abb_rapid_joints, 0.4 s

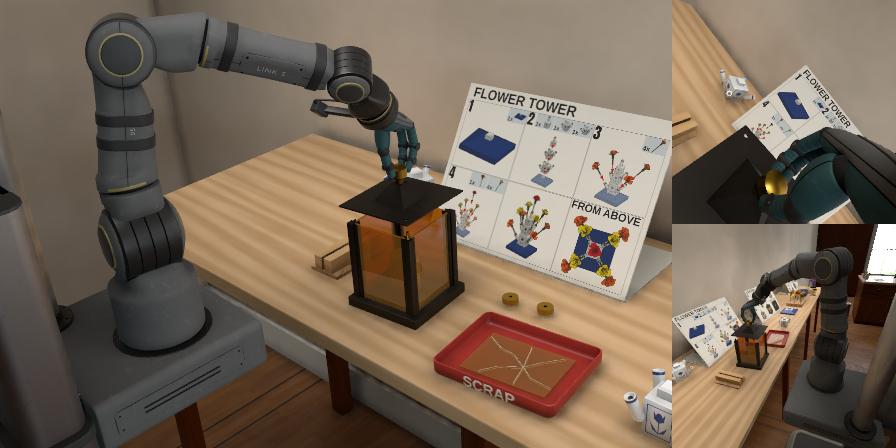R joints -80 6 -108 113 39 42 -59, 462 -115 247, 1 -2 -100, 99 14 1, 21, tips 13 21 105, 20 55 105, 6 54 105. Torso joints 594. Base. Camera -400 -1030 793, 55 70 -45, 75 -66 -10
MoveAbsJ [-80.1,5.6,-108.1,113.4,39.0,42.1,-58.7], vmax, fine, tool0;
g_MoveTo 20.8;
Set_thumb [13.4,21.3,104.5];
Set_index [20.2,55.2,105.2];
Set_middle [5.8,54.2,105.5];
Set_torso [594.3];
Set_base [0.0,0.0,0.0];

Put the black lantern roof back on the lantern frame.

MoveAbsJ [-79.5,4.2,-106.7,114.0,37.9,40.4,-58.3], vmax, fine, tool0;
g_MoveTo 6.1;
Set_thumb [15.5,41.4,98.5];
Set_index [18.5,45.6,102.1];
Set_middle [5.2,45.0,101.8];
Set_base [0.1,0.1,0.0];
